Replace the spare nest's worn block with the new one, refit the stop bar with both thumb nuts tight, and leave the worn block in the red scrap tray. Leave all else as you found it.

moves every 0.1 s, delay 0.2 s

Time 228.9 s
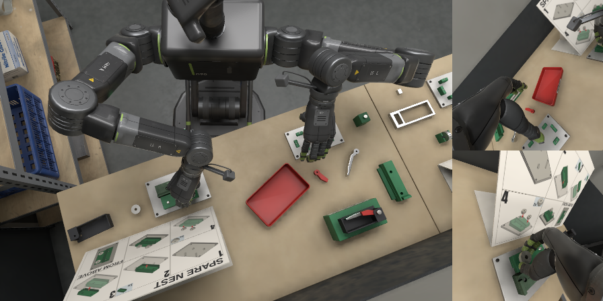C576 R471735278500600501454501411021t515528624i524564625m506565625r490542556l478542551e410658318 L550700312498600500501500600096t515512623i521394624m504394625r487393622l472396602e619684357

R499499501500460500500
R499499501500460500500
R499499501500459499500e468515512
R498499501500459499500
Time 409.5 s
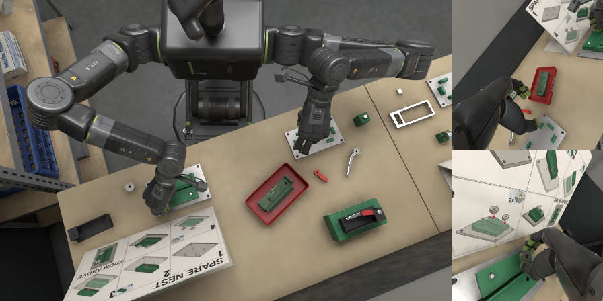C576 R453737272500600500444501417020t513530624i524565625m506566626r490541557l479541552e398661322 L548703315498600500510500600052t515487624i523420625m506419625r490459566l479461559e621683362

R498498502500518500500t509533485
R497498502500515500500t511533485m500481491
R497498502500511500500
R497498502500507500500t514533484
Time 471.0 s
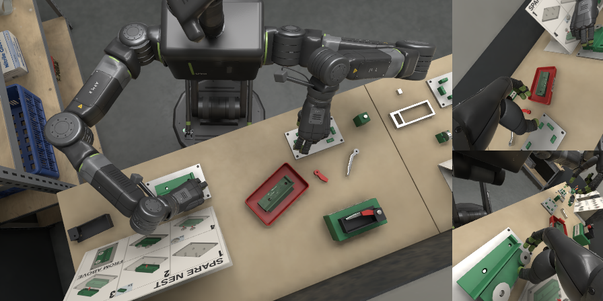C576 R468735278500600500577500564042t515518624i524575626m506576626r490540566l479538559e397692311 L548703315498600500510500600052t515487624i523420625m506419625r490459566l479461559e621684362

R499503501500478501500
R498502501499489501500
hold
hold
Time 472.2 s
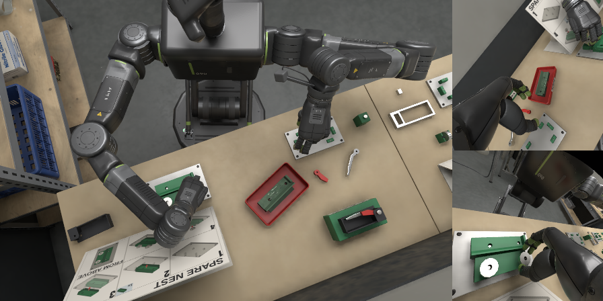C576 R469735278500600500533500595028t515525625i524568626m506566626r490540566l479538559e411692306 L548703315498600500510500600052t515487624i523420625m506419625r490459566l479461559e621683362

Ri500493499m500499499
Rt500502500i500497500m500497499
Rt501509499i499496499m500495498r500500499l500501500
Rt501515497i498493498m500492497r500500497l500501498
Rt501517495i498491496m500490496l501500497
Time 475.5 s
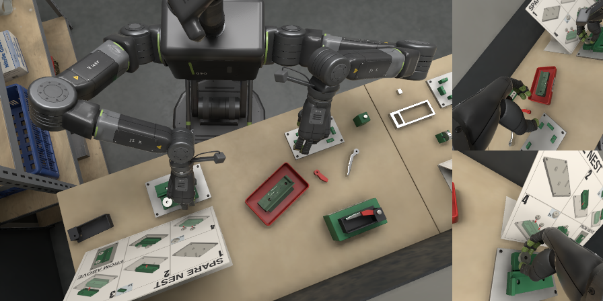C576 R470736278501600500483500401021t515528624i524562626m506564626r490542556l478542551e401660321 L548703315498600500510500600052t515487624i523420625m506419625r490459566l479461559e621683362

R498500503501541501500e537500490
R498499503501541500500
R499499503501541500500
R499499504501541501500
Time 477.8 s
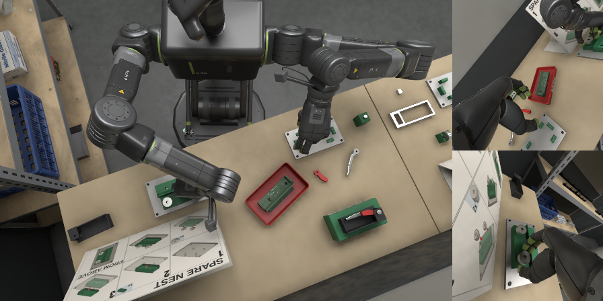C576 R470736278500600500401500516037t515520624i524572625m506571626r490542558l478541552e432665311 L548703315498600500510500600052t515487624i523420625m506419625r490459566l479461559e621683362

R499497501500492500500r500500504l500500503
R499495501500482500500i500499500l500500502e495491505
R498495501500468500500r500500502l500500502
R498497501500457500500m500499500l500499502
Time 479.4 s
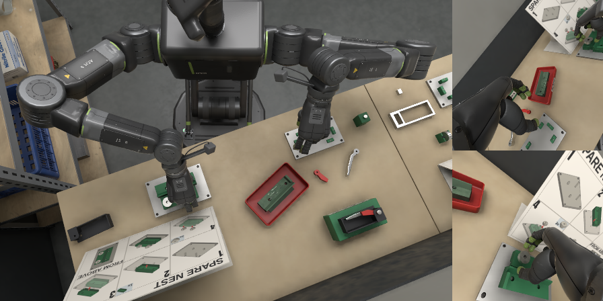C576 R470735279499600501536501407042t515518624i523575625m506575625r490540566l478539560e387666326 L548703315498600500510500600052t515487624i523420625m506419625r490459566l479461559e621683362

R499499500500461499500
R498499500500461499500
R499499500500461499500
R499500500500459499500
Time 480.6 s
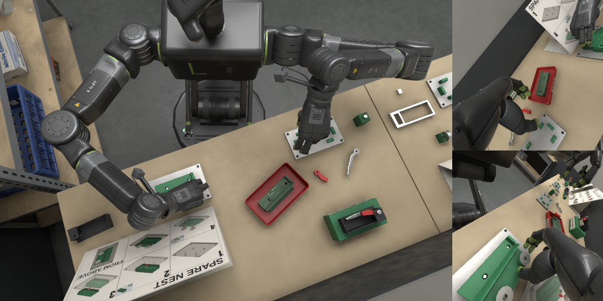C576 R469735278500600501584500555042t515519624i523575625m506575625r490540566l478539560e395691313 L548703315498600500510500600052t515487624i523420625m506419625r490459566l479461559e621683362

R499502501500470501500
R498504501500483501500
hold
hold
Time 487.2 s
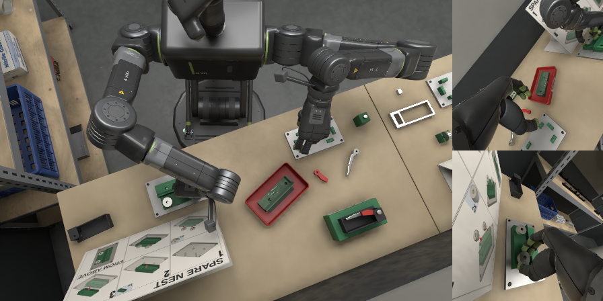C576 R470736278500600500401500517024t517526624i525565625m505564624r490543556l478542551e431665311 L548703315498600500510500600052t515487624i523420625m506419625r490459566l479461559e621683362

Rt499495500i500506500m500506501r500499501l500499501
Rt498492500i499509500m500508501r500498504
R499499500t499494500i499507500l501498505
Rt499498500m501507501r500499507l500499503
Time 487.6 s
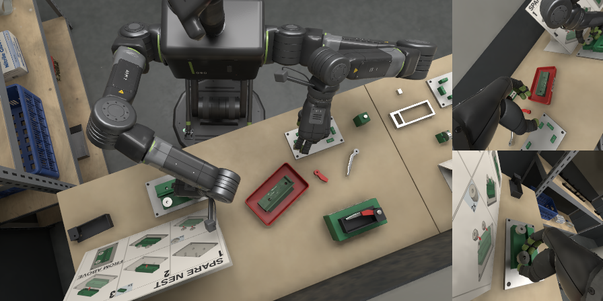C576 R470736278500600501401500516035t516521625i524572625m506569625r490542558l478541552e431665311 L548703315498600500510500600052t515487624i523420625m506419625r490459566l479461559e621683362

Rm501506501l501499505
Rm501506501r500500504l500499504
R499499501499499500500r500500502l501499504
R499497501499493500500m500505501l500500502
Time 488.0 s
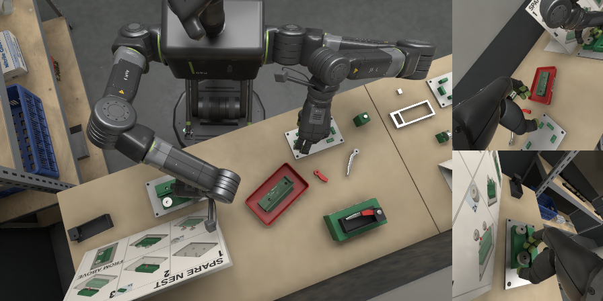C576 R470736278500600501401500516041t515518625i524575625m507574625r490541564l479539557e431665311 L548703315498600500510500600052t515487624i523420625m506419625r490459566l479461559e621683362

R498495501500483500500r500500501
R498496501500469499500
R499497501500457499500m500498500e482487508
R499499501500451500500
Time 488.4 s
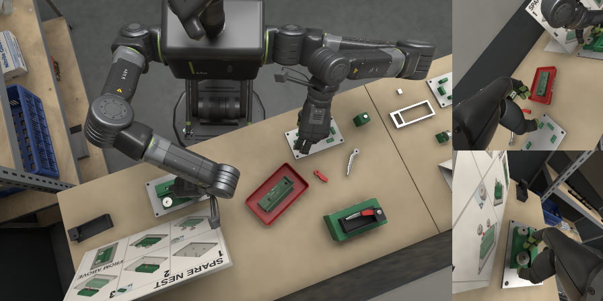C576 R470735278500600500400500493043t515518625i524575625m507578626r490541566l479539559e429663312 L548703315498600500510500600052t515487624i523420625m506419625r490459566l479461559e621683362

R500498501499450500500m500497499
R500499501499450499500e465493511
R499499501500450499500
R499499501500450500500
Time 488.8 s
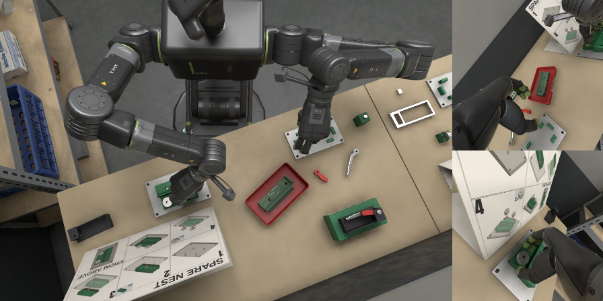C576 R470735278500600500422500437042t515518625i524575625m507576625r490541566l479539559e420659315 L548703315498600500510500600052t515487624i523420625m506419625r490459566l479461559e621683362

R499498501500450500500e454506513
R499499501500449500500
R498499501500450499500e454515516
R499500501500451499500
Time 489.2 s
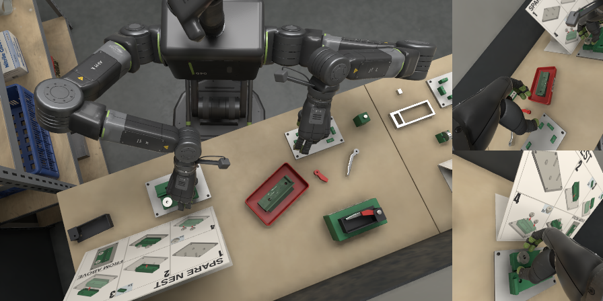C576 R470734279500600501482501402042t515518625i524575625m507575625r490541566l479539559e404660320 L548702315498600500510500600052t515487624i523420625m506419625r490459566l479461559e621683362

R499499501500453499500
R499499500500455499500e473518511
R498499500500459499500
R499499499500461499500
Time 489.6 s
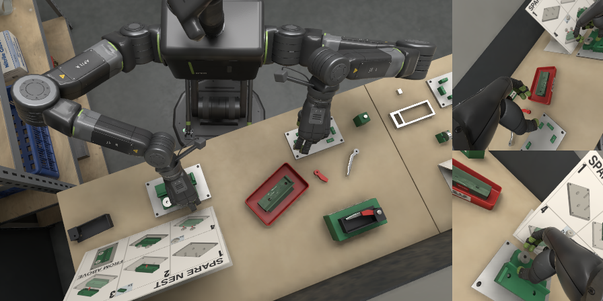C576 R470735280499600501555501416042t515518625i524575625m507575625r490541566l479539559e384668327 L548703315498600500510500600052t515487624i523420625m506419625r490459566l479461559e621683362

R499498499500461499500
R499499500500461499500
R499500501500458500500
R499500500500455500500
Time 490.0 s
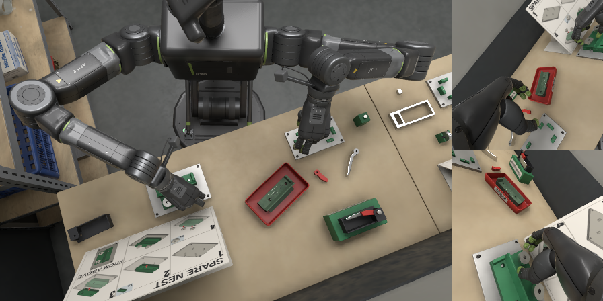C576 R469734279500600500587501451042t515518625i524575625m507575625r490541566l479539559e381675327 L548702315498600500510500600052t515487624i523420625m506419625r490459566l479461559e621684361

R500500500500452500500
R500499501500451499500e527519477
R501499502500450499500
R500499502500449500500
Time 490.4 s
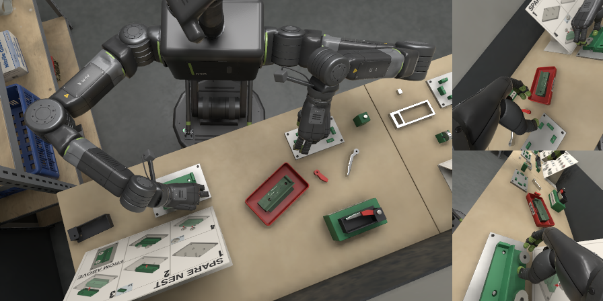C576 R468735278500600501598500521042t515518625i524575625m507575625r490541566l479539559e387689318 L548703315498600500510500600052t515487624i523420625m506419625r490459566l479461559e621683362

R500501501500449501500e544505477
R500500500499449500500
R500500500499457500500
R499502501500469501500
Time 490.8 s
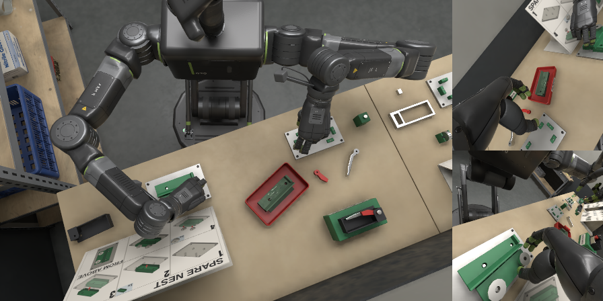C576 R469735278501600500560499580042t515518625i524575625m507575625r490541566l479539559e403692309 L548703315498600501510500600052t515487624i523420625m506419625r490459566l479461559e621683362

R498502501500482501500e519498495
R499501501500492501500
R499500501499498501500
R499500501
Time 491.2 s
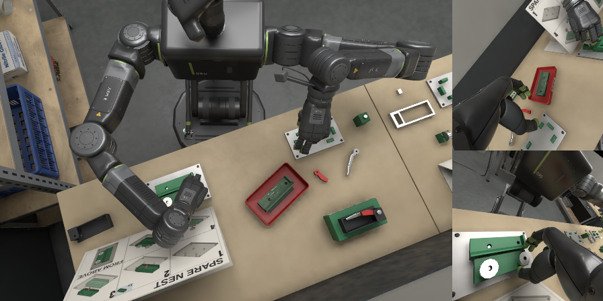C576 R469735278501600501534499594042t515518625i524575625m507575625r490541566l479539559e410693306 L548702315498600500510500600052t515487624i523420625m506419625r490459566l479461559e621683362

hold
Rt500504500i500497500m500497500
Rt500505500i500496500m500496500
Rt500505500i500495500m500496500
Rt500505500i500496500m500496500
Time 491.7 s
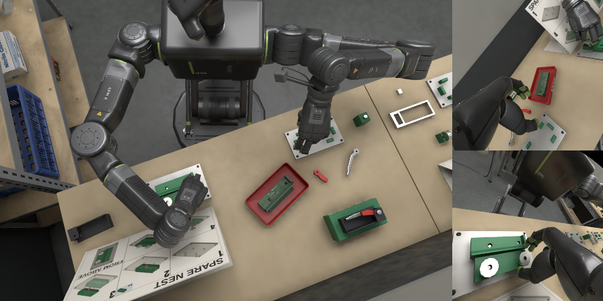C576 R469735278500600500533500594041t515519625i524575625m507574625r490541566l479539559e411692306 L548703315498600501510500600052t515487624i523420625m506419625r490459566l479461559e621683362

Rt499505500i500495500m500496500
Rt499505500i500495500m500496500
Rt500499499i500495500m500496500
Rt500499499i500495500m500496500
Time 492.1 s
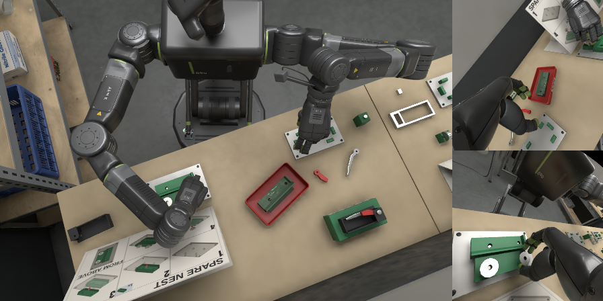C576 R469735278500600500534500594030t515525625i524570625m507569625r490541566l479539559e411692306 L548703315498600500510500600052t515487624i523420625m506419625r490459566l479461559e621683362

Ri500495500m500498500
Ri500495500m500501500
Rt500503500i500499500m500499500
Rt501508499i499497499m500496499r500500498l500500498
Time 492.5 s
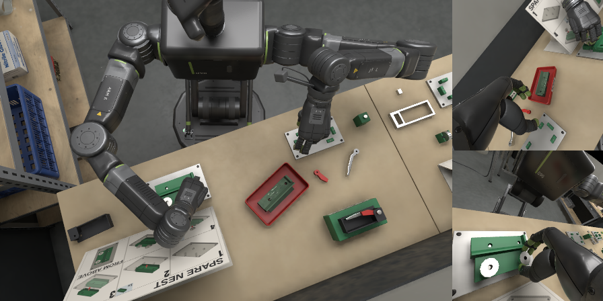C576 R469735278500600500534500594026t515524624i524564626m507566625r490541566l479539559e411692306 L548703315498600500510500600052t515487624i523420625m506419625r490459566l479461559e621683362

Rt501512498i499495498m499494498r500500497l501500497
Ri499494498r500500497
Rt501511498i499492498m500493498r500500497l501501497
Rr500500497
Rt501511497m500494498r500500497l500500498
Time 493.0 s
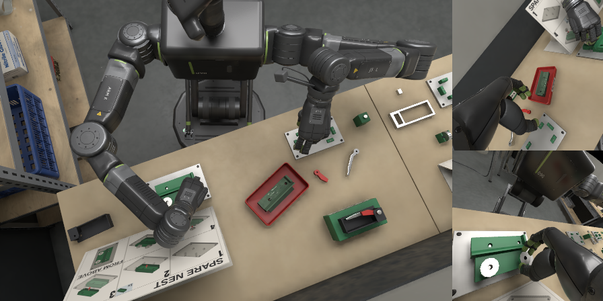C576 R469736277500600500534500594022t515527624i524564625m506564625r490540563l479539557e411692306 L548703315498600500510500600052t515487624i523420625m506419625r490459566l479461559e621683362

Ri499493498r500500497l500500498
hold
Rr500501497l500501498
R499499501500505500500
R499500501500512500500
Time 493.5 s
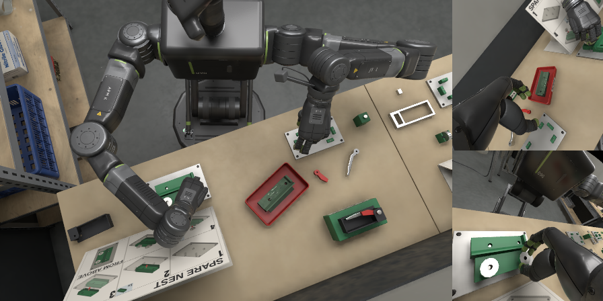C576 R469736278500600500534500594022t515526624i524563626m506563625r490541558l479540553e411692306 L548703315498600500510500600052t515487624i523420625m506419625r490459566l479461559e621683362

R499500501500522500500r499501499l500501499
R498500501500532500500e471499510
R498500501500539500500t502513497r500501499
R498499501500541500500t503514497i498492498m500494498r500501499
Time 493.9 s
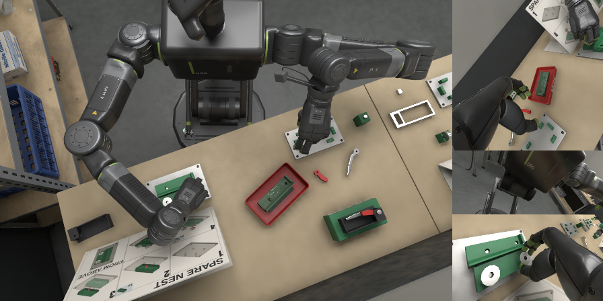C576 R469736278499600500559500581022t514526624i524563625m506563625r490542557l478541551e404692308 L548703315498600500510500600052t515487624i523420625m506419625r490459566l479461559e621683362

R498499500500541499500t504516496i498492497m500492497e465496518
R498500501499540499500t504516496i498491497
R498500501499541500500
R498500501500541500500e474487519
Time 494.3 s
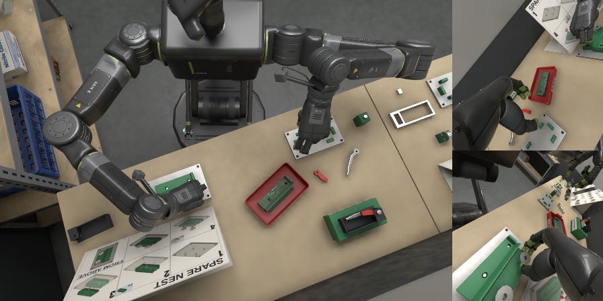C576 R469736278500600501590500543021t514527624i524564625m506564625r490543556l478542551e393692313 L548703315498600500510500600052t515487624i523420625m506419625r490459566l479461559e621683362

R498500501500541500500
R498500501500540500500
R498499501500539500500e489474516
R498500501499539500500
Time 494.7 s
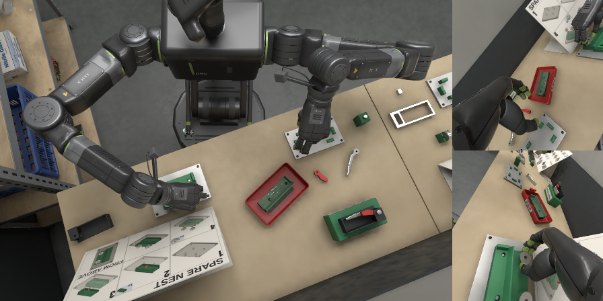C576 R469736279499600501599501488021t514527624i524564625m506564625r490543556l478542551e383686321 L548703315498600500510500600052t515487624i523420625m506419625r490459566l479461559e621684362

R498500502499539500500
R498500502500539500500
R498500502500539500500
R498499502500540501500
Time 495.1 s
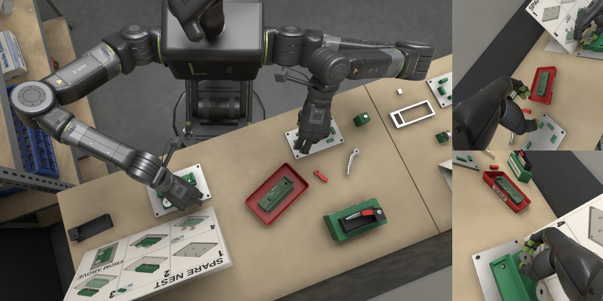C576 R469736279500600500579500438021t514528624i524564625m506564625r490543556l478542551e381676326 L548703315498600500510500600052t515487624i523420625m506419625r490459566l479461559e621684362

R499499502500541501500
R499500501500541501500e528482489
R499499501500541501500
R499499501500541501500
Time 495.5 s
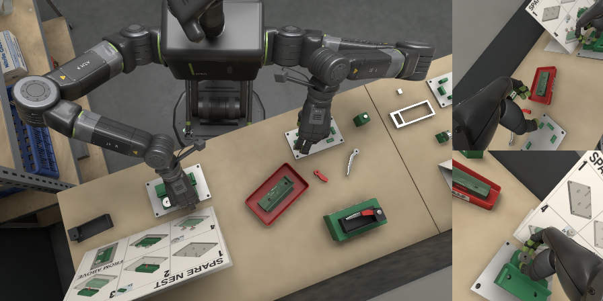C576 R470736279501600501534501406021t514528624i524564625m506564625r490543556l478542551e387667326 L548703315498600500510500600052t515487624i523420625m506419625r490459566l479461559e621684361

R499499501500541501500e539487486
R499499502500541501500
R499499502500541501500
R499500502500540501500t502513496e540496489
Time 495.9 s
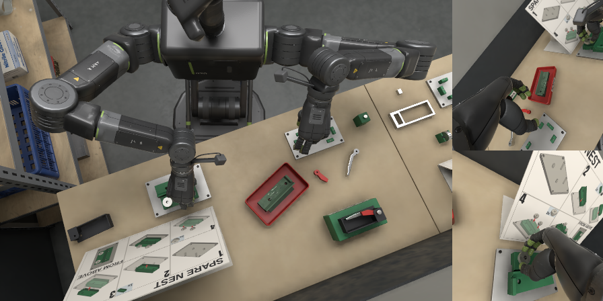C576 R470736278501600501478501403021t515528624i524564625m506564625r490543556l478542551e400662320 L548703315498600501510500600052t515487624i523420625m506419625r490459566l479461559e621683362

R499500502500540501500t503515496
R500499502500541501500
R500499502501540501500e532505492
R500499501501540500500t502515496
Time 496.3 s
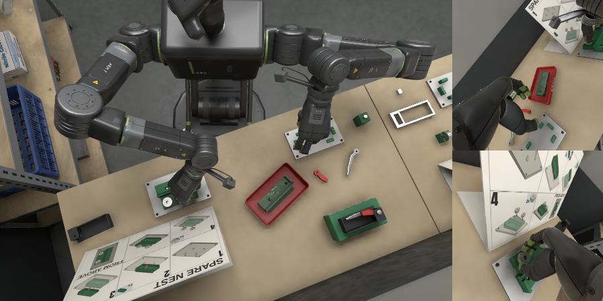C576 R470736278501600500429501430021t515528624i524564625m506564625r490543556l478542551e415659316 L548703315498600501510500600052t515487624i523420625m506419625r490459566l479461559e621683362

R500499501500540500500
R500499501500540500500
R500500501500537500500e519509494
R500500501500529500500
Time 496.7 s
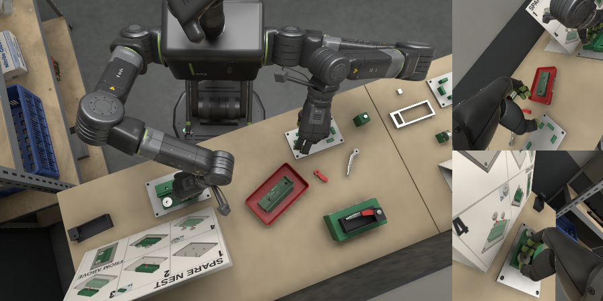C576 R470736278501600500402501479021t515528624i524564625m506564625r490543556l478542551e426662313 L548702315498600500510500600052t515487624i523420625m506419625r490459566l479461559e621684361

R500500501500520500500
hold
hold
hold
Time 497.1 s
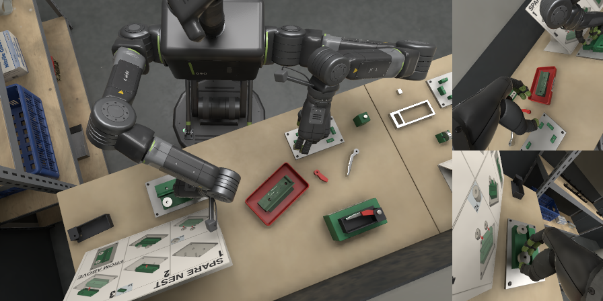C576 R470736277500600500401500517021t515528624i524564625m506564625r490543556l478542551e431665311 L548703315498600500510500600052t515487624i523420625m506419625r490459566l479461559e621683362

Rt501511497i499493498m500494498
Rt500503499i500498499m500498499
Rt500499500i500501500m500501500
Rt500499500i500501500m500501500
R499499501500500500500t500498500i499502500m500502500
R499499501t500497500i500502500m500502500
Rt500494500i500507500m500507500r500499502l500499501
Rm500507500r500499504l500499503
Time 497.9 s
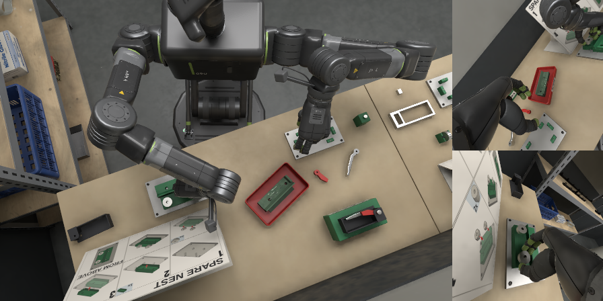C576 R471736277500600500401500517026t515526624i524567626m506566625r490543556l478542551e431666311 L548703315498600500510500600052t515487624i523420625m506419625r490459566l479461559e621683362

Rl500499503
Rr500499506l501499506
R499499501500498500500
R499499501500491500500r500499505l501499504
